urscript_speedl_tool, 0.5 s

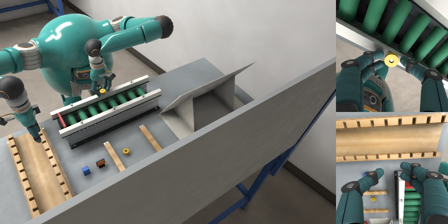R -445 800 575, 0 100 -1, -56 1 83, 31, tips 0 -25 145, 12 24 146, -12 24 146. L -261 858 876, 0 100 1, -48 1 -88, 31, tips 0 25 145, 12 -23 146, -12 -24 147. Base. Camera 984, 4 75 66, 100 -5 0

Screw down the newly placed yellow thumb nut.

speedl(in_tool([0.000, 0.000, 0.000, 0.00, 0.00, 0.00]), a=5) # right
rq_move(191) # right
set_thumb([0.000, 0.000, 0.000]) # right
set_index([0.000, 0.000, 0.000]) # right
set_middle([0.000, 0.000, 0.000]) # right
speedl(in_tool([0.000, 0.000, 0.000, 0.00, 0.00, -2.16]), a=5) # left
rq_move(193) # left
set_thumb([0.000, 0.000, 0.000]) # left
set_index([0.000, 0.000, 0.000]) # left
set_middle([0.000, 0.000, 0.000]) # left
set_base([0.000, 0.000, 0.000])
